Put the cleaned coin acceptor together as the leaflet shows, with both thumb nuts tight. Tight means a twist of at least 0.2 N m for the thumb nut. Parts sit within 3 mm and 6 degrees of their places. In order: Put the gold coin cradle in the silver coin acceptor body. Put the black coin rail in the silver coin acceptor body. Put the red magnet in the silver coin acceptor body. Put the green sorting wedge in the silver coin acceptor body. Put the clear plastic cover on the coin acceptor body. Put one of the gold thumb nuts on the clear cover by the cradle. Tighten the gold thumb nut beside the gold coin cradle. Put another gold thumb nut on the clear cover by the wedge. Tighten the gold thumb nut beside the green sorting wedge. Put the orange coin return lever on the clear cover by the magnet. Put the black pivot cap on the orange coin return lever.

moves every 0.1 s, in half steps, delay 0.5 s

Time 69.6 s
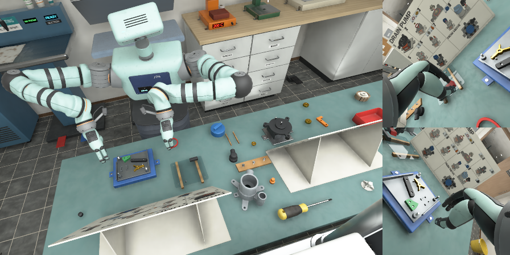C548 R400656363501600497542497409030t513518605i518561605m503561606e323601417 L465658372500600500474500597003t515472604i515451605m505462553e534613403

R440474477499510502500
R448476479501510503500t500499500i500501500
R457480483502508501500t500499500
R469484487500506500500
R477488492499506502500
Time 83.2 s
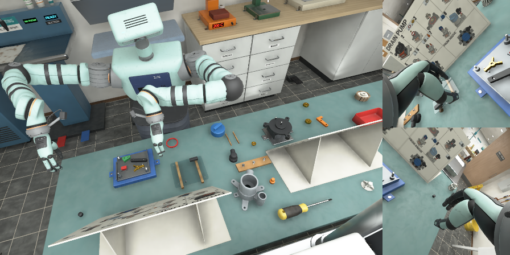C548 R370646350500600500526500403035t512516605i518563605m503563606e316602429 L457656367500600501474499597027t513488605i513433606m505463563e525612399

Lm500484500
Lt500501500i501499500
L504496501t500497501i501502501m500501500
L515498501
L528500504t500494501i500501500
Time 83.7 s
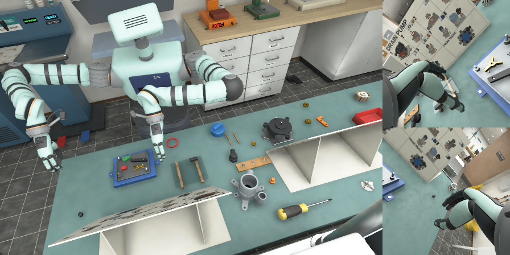C548 R370646350500600500526500403035t512516605i518563605m503563606e316602429 L457656367500600501474499597081t513509603i517412604m503418605e525612399

L543502505t500493500i500505500m500505500
L554502504t500493500i500506500m500507500
L560502504t500494500i500508499m500512500
L563500501t500492500i500506499m500506500e555524530
L564502504500500500500t500488500i500508499m500508500
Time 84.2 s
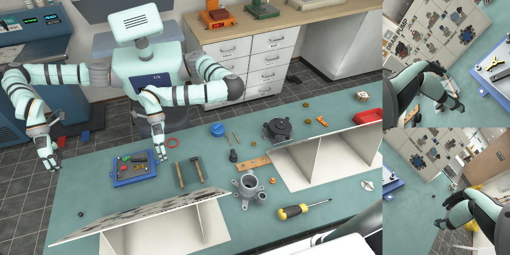C548 R370646350500600500526500403035t512516605i518563605m503563606e316602429 L460657367500600501475500597080t513507604i518413605m503414605e528613400

L566504506t500488500i500512500m500507500
R501498503 L557518505t500489500i500512500m500511500
L546534501500502500500t500498500i500501500m500501500
L528540499t501493500i500503500m500503500
L512538502t500499500i500505500m500504500
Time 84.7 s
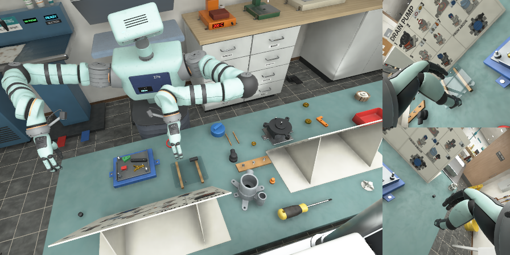C548 R370645350500600500526500403035t512516605i518563605m503563606e316601429 L476658368500600500475500597056t513494604i518426605m503425605e543617408

L505530504t500497500i500505500
L501522503i500503500m500505500
L501510503t500497500i500502500m500501500
Lt500499500i500501500m500502500
Lt500497500i500503500
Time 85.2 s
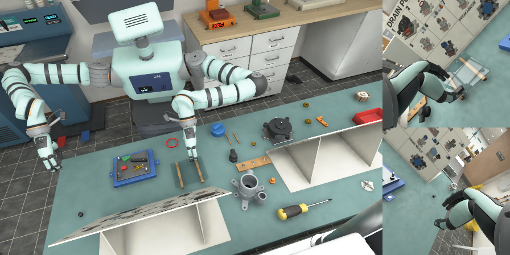C548 R370646350500600500526500403035t512516605i518563605m503563606e316601429 L486667368500600500476500597036t513483604i518436605m503434605e552624415

Lt500501500i500499500
Lt500501500i500499500m500501500
Lt500501500
hold
L499498502
hold
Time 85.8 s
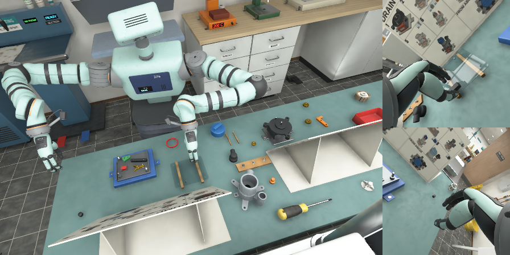C548 R370646350500600500526500403035t512516605i518563605m503563606e316601429 L486670368500600500476500597030t513482604i518440605m503439605e552626415

hold
L499500502
L500502500
L500506500
L499510502t500499500i500501500
L499512502m500501500
L499512502
L501510503
L502508501
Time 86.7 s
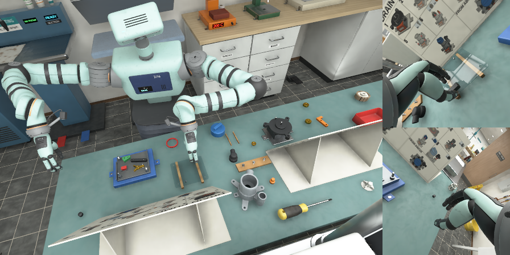C548 R370646350500600500526500403035t512516605i518563605m503563606e316601429 L486671368500600500476500597030t513482604i518440605m503439605e552627415

L500504500
L499502502
hold
hold
hold
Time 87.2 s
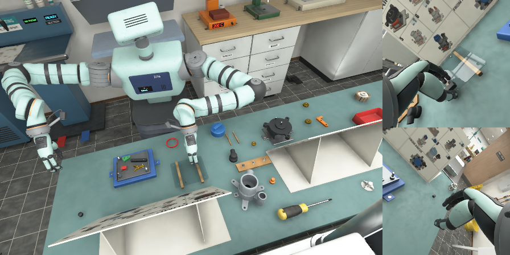C548 R370646350500600500526500403035t512516605i518563605m503563606e316601429 L486675368500600500476500597028t513481604i518440605m503440605e552629415

Lt500495500i500505500m500505500
hold
Li500506500m500505500
Lt500496500i500506500m500505500
Lt500496500i500506500m500505500
Lt500496500i500506500m500505500
Lt500496500i500506500m500505500
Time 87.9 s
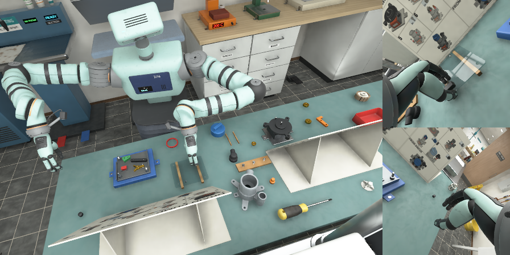C548 R370646350500600500526500403035t512516605i518563605m503563606e316601429 L486676367500600500476500597023t513479604i518443606m503443605e552630414

Li500502500m500505500
Lt500499500i500503499m500501500
Lt501486496i499511496m500504498
Lt503474489i499518492m501508496
Lt504466482i498523488m501511494
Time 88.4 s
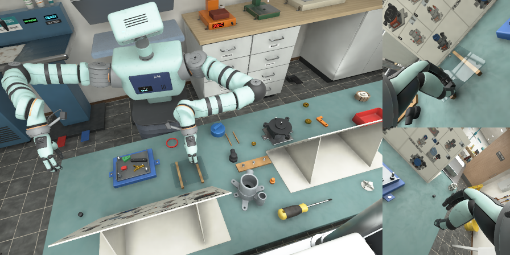C548 R370646350500600500526500403035t512516605i518563605m503563606e316601429 L486676367500600500476500597010t513474605i518451606m503450605e552630414

Li500523488
Lt505467482i501525487m500511494
hold
Li498524487
hold
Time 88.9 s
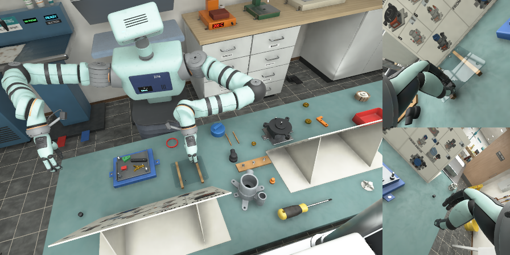C548 R370646350500600500526500403035t512516605i518563605m503563606e316601429 L486676367500600500476500597006t513472604i514453605m504453605e552630414

L501496503
L501492504
L501488504
L501486503
L501482503
L501480503
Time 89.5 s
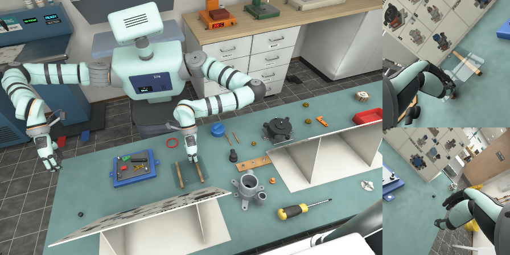C548 R370646350500600500526500403035t512516605i518563605m503563606e316601429 L486676367500600500476500597005t514471604i518453606m502453605e552630415

L501480503t503467482
L500480500
L499482502
L501486503
L501490503
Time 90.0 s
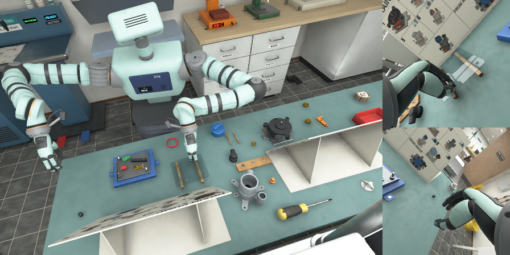C548 R370646350500600500526500403035t512516605i518563605m503563606e316601429 L486672368500600500476500597005t514471604i518453606m502453605e552627415

hold
hold
hold
L494484504497500501500
L489472507496502501500
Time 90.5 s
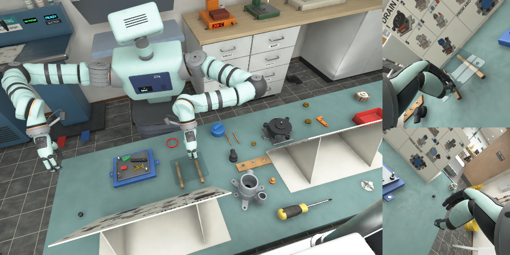C548 R370646350500600500526500403035t512516605i518563605m503563606e316601429 L486669368500600500476500597005t513471604i518453606m502453605e552625415

L489460507495502502500
L485454507495502502500
L473456512495504502500
L457464513496504501500
L447476513
L441488511
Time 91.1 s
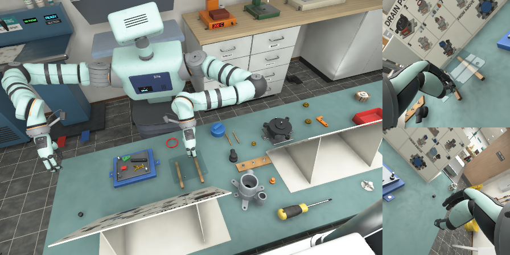C548 R370646350500600500526500403035t512516605i518563605m503563606e316601429 L484665368500600498476501597005t513471604i518453606m502453605e551622414

L441494511499500502500
L441494511t502468483e446496466
L441494511
L441496511
L444496510
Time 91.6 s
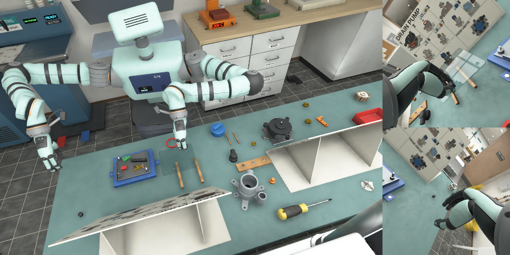C548 R370646350500600500526500403035t512516605i518563605m503563606e316601429 L474657371499600495478505598005t513471604i518453606m502453605e542615407

L444496510
L443498512
L442498514e438498482
L440498513
L442496509
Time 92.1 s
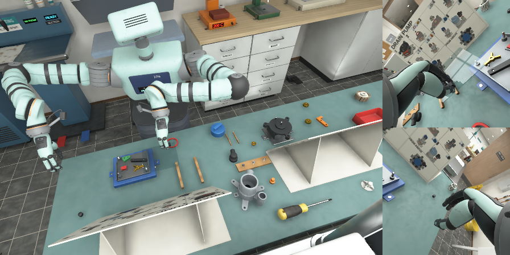C548 R370646350500600500526500403035t512516605i518563605m503563606e316601429 L457656373498600495478504597005t512471604i518453606m502453605e526611399

L444498510
L448506509
L462518506e458522492
L477526500
L487524500
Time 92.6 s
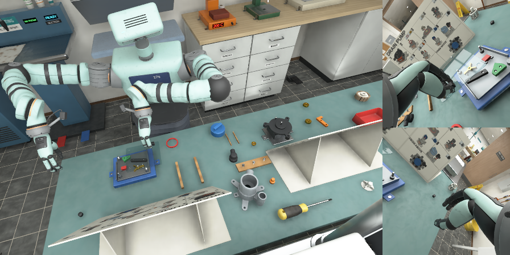C548 R370646350500600500526500403035t512516605i518563605m503563606e316602429 L440657375498600495478504597005t512471604i518453606m502453605e509608395

L494514500
L499506504
hold
hold
hold
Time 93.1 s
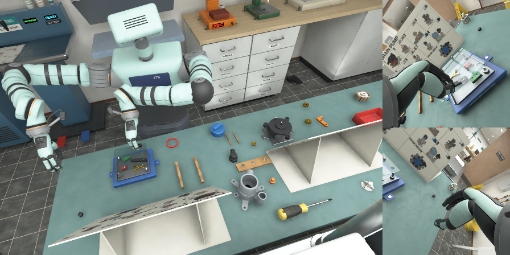C548 R370646350500600500526500403035t512516605i518563605m503563606e316602429 L429662375498600495478504598005t512471604i518453606m502453605e498612393

hold
hold
hold
L503496503
hold
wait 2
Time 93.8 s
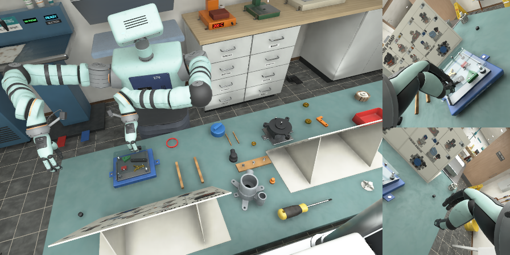C548 R370646350500600500526500403035t512516605i518563605m503563606e316602429 L428663375498600495478504598005t512471604i518453606m502453605e498613393

L502498501497494501500
L502498501496490501500
L501498503
hold
L501498503499498502500
L503498503
L503498503500500500500
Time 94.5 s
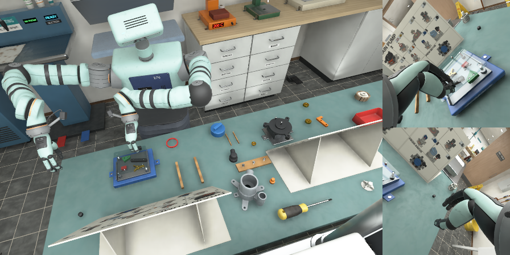C548 R370646350500600500526500403035t512516605i518563605m503563606e316602429 L428663375498600493474506596005t512471604i518453606m502453605e497611393

L501500503
hold
L501500503
L501502503
hold
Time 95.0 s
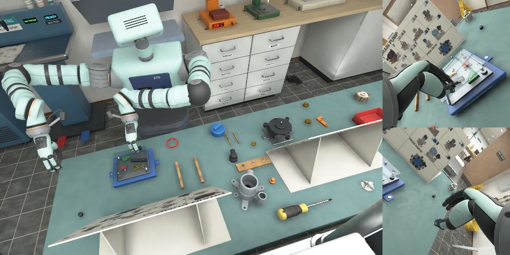C548 R370646350500600500526500403035t512516605i518563605m503563606e316602429 L428664375497600493473506596005t512471604i518453606m502453605e497611393

L501500503
Lt504468483i498525487m502512494
L501498503
L501498503
hold
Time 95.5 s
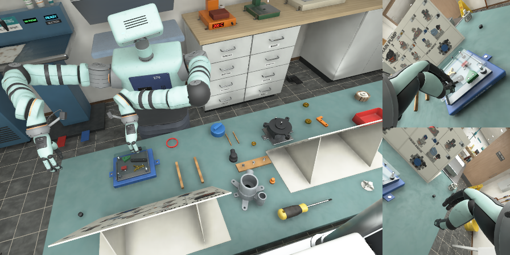C548 R370646350500600500526500403035t512516605i518563605m503563606e316602429 L428665375498600493473506596005t512471604i518453606m502453605e496612393

L501498503
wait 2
L503498503
L503498503498500499500
L503498503
L503498503
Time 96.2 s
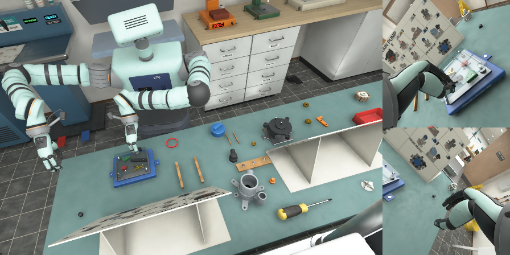C548 R370646350500600500526500403035t512516605i518563605m503563606e316602429 L428666375498600493473506596006t512471604i518453606m504453605e496612393

L504500501
hold
L501500503
L501500503
L501500503
L503500503
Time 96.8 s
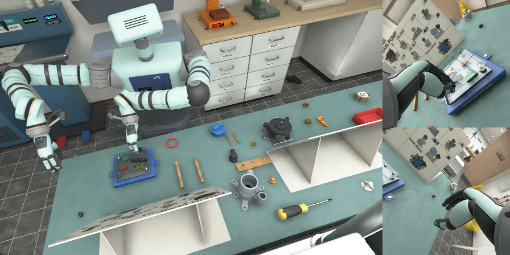C548 R370646350500600500526500403035t512516605i518563605m503563606e316602429 L428666375498600492473507596006t512471604i518453606m504452605e496612393

L503500503e501514498
L501500503t505468483
hold
hold
hold
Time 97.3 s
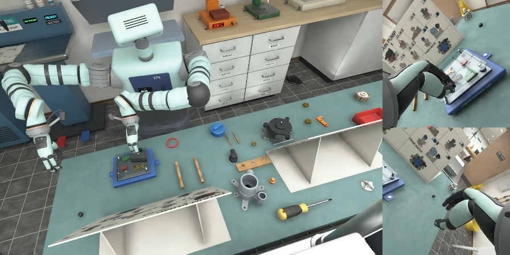C548 R370646350500600500526500403035t512516605i518563605m503563606e316602429 L428667375498600492473507596006t512471604i518453606m504452605e496613393

L501498503
L501502503
L503502503
L503500503
L502500501
L502500501
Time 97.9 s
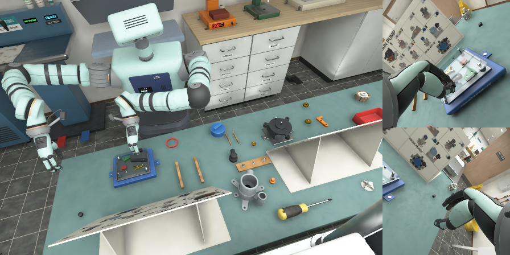C548 R370646350500600500526500403035t512516605i518563605m503563606e316602429 L428668375498600492473507596006t513471604i518453606m504452605e496614393

hold
L501498503
hold
hold
Lt504475489i499519491m500509496
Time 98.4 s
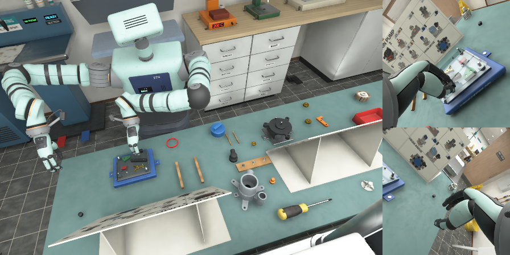C548 R370646350500600500526500403035t512516605i518563605m503563606e316602429 L428669375498600493473507596006t513471604i518453606m504453605e496615393

Lt501491498i500507498m500503499
Lt500501500i500499500m500499500
Lt500501500
Lt500501499i500498499m500498499
Lt500501500i500498500m500498500
Lt500504500i500493500m500494500
Lt500508500i500491500m500492500
Lt500505500i500493499
Lt500502500m500497500
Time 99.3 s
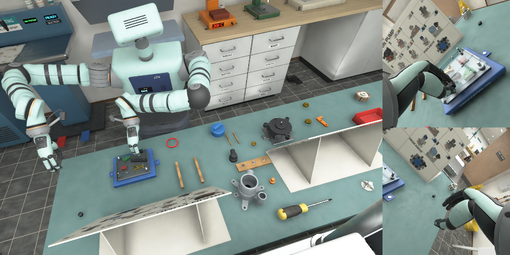C548 R370646350500600500526500403035t512516605i518563605m503563606e316602429 L428669375498600492473507596010t513474605i517451606m504451606e496615393

Li500499500
Lt500499500
hold
hold
L501482503
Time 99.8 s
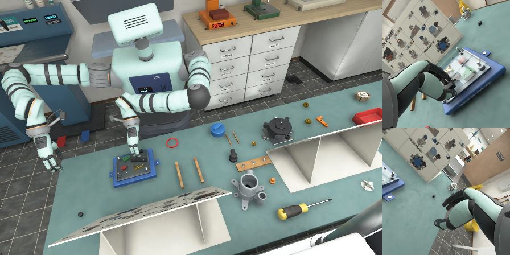C548 R370646350500600500526500403035t512516605i518563605m503563606e316602429 L428669375498600492473507596025t512480605i518443605m504443605e496615393

L501464503t500501500i500499500m500499500
L506452502
L516448503503500499500t500502500i500498500m500498500
L538458501t500503500i500498500m500497500e537484504
L558472497504498499500t500502500m500498500
L568482499504498499500t500503500i500497500m500497500
L571484502505498498500i500498500m500498500
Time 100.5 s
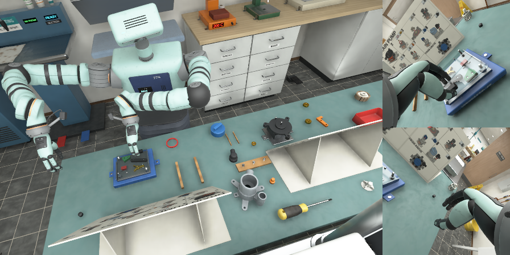C548 R370646350500600500526500403035t512516605i518563605m503563606e316602429 L428665375498600492473507596025t513479605i518442606m504442605e497610393

L571484502505498498500t500504500i500496500m500496500e567502515
L567484502505498498500t500502500i500499500m500498500
L559486502504498499500t500503500i500497500m500497500
L549490500504498499500m500499500
L537490496t500503500i500497500m500498500
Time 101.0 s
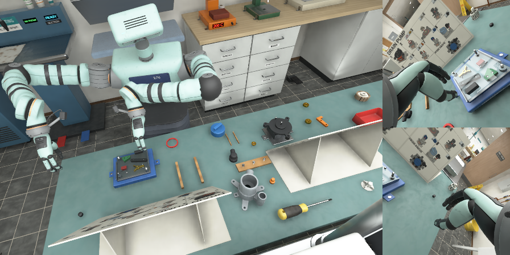C548 R370646350500600500526500403035t512516605i518563605m503563606e316602429 L442656375499600496473504596032t512483605i518438606m504438605e512606396

L524492498501498498500
L513494500501498498500
hold
hold
L501498503
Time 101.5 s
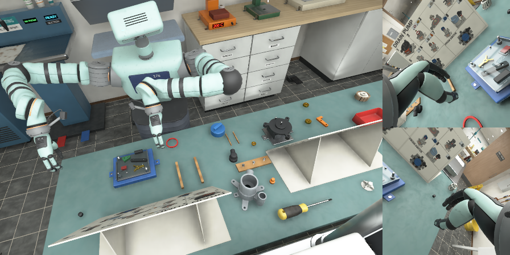C548 R370646350500600500526500403035t512516605i518563605m503563606e316601429 L457653375499600500471500596039t512486605i518435606m504435605e527606401

L505498504
L521496505500498500500e518510504
L542494508500494500500
L564494512500490500500
L579492515500488500500
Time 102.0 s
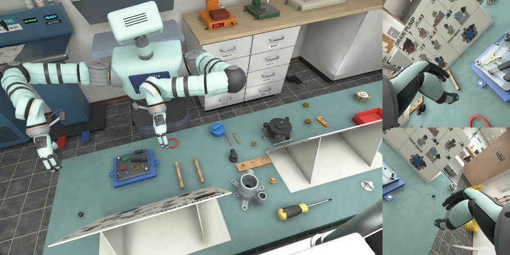C548 R370646350500600500526500403035t512516605i518563605m503563606e316601429 L460653374500600500471500596042t512488605i518433606m504434605e528606402

L589496519500488500500e572508549
L593494518500486500500m500499500
L594494516501486498500
L594498516503486499500
L594496516503486499500
